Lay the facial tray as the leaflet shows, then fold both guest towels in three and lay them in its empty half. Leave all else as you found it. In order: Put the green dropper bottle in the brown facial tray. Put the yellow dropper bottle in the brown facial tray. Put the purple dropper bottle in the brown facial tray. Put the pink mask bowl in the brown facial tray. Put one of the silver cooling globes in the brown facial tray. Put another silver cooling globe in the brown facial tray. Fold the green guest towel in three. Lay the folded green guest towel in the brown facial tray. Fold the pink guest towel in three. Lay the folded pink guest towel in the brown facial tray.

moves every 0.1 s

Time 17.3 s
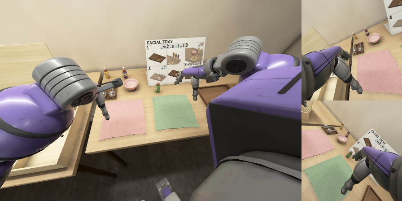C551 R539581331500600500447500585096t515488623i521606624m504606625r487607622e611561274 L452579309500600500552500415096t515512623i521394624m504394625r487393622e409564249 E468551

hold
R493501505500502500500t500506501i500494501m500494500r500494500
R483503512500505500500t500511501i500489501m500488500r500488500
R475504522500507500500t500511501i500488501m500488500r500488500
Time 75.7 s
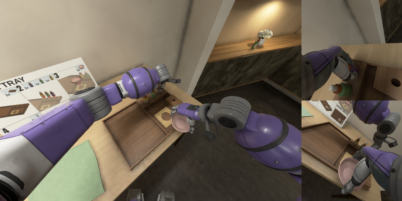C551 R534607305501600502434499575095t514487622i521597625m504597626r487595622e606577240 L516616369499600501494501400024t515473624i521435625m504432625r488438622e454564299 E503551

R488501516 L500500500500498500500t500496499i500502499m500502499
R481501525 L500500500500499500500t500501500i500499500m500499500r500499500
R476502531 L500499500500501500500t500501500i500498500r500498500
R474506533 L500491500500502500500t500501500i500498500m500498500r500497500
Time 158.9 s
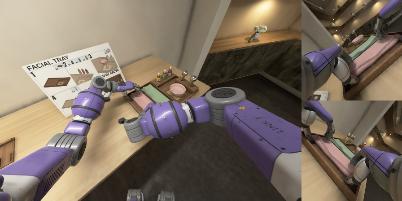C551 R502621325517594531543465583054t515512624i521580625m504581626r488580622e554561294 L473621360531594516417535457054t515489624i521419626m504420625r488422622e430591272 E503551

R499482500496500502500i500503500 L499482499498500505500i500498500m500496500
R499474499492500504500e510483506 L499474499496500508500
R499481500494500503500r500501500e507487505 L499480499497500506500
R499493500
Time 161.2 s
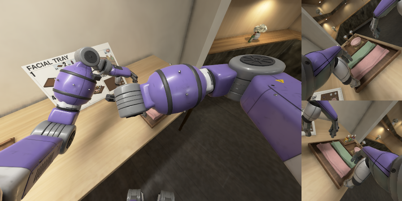C551 R498594316504600506545492589069t515505624i521589625m504589625r487590622e559540300 L469594351507600504411508454070t515496625i521411626m504411625r487411621e422582279 E503551

hold
hold
hold
hold
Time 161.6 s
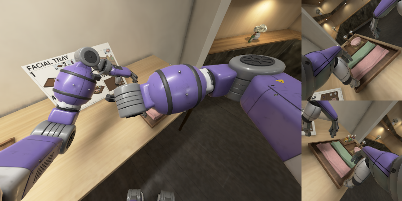C551 R498594316504600506545492589069t515505624i521589625m504589625r487590622e559540300 L469594351507600504411508454070t515496625i521411626m504411625r487411621e422582279 E503551

hold
hold
hold
hold
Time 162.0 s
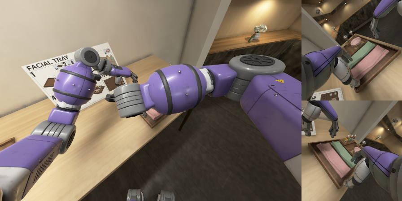C551 R498594316504600506545492589069t515505624i521589625m504589625r487590622e559540300 L469594351507600504411508454070t515496625i521411626m504411625r487411621e422582279 E503551

done
